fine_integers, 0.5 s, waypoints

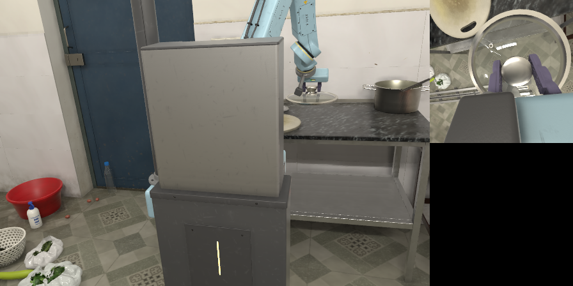R 518 -152 655, 59 0 -81, 1 -100 0, 42. Base. Camera -834 -195 961, 89 27 -36, 27 -96 -7
51775,-15223,65548,-29843,-75,-9702,4206,0,0,0

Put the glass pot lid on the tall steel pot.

51715,-15273,69740,-29866,-100,-9715,3271,0,23,0
